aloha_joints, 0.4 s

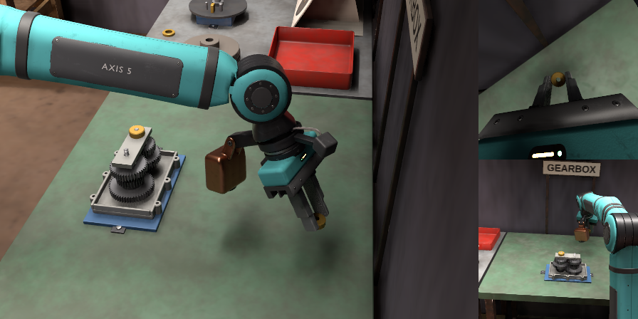R joints 28 16 86 -16 55 -144, 780 -443 924, 24 -39 -89, -85 -53 0, 27. Camera 379 -986 1563, 35 70 -62, 89 -46 -1
[0.492, 0.277, 1.506, -0.281, 0.959, -2.506, 0.24]

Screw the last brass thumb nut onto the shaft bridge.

[0.433, 0.118, 1.646, -0.300, 0.998, -2.447, 0.00]
